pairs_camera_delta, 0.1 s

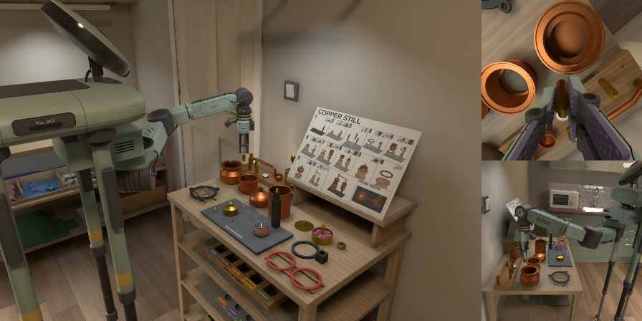R 14 -45 1585, 1 92 39, 6 -39 92, 13. Base. Camera 715, 0 -93 -38

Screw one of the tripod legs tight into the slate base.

position x=+0 y=+23 z=-39 rotation rx=-0.5 ry=-8.9 rz=-3.4 grip=-5 | base forward=+0 left=+0 turn_left=+0.0
